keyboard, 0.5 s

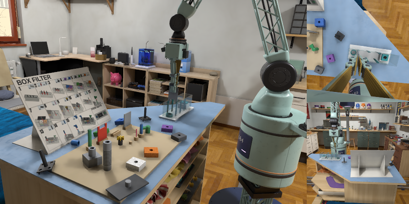R 128 295 1263, 0 100 1, 50 0 87, 3. Base. Camera 465, 2 29 96, 100 -6 0

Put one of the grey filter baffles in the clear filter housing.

> f10 x3
